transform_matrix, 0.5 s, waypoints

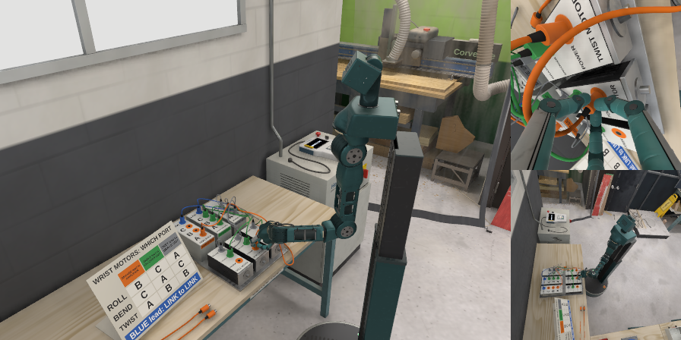R 433 -18 109, 51 -24 -82, -5 95 -31, 11, tips 0 -18 153, 5 3 147, -15 8 152. Base. Camera 86 1326 1252, 22 -85 -48, -97 -24 -2
matrix: -0.856 -0.054 0.514 0.433 -0.202 0.951 -0.236 -0.018 -0.476 -0.306 -0.825 0.109; gripper: 0.011; thumb: 0.000 -0.018 0.153; index: 0.005 0.003 0.147; middle: -0.015 0.008 0.152
base: 0.000 0.000 0.000

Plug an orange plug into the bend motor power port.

matrix: -0.860 -0.058 0.507 0.434 -0.202 0.951 -0.234 -0.019 -0.469 -0.304 -0.829 0.100; gripper: 0.001; thumb: 0.000 -0.003 0.145; index: -0.003 -0.002 0.142; middle: 0.005 -0.002 0.141
base: 0.000 0.000 0.001
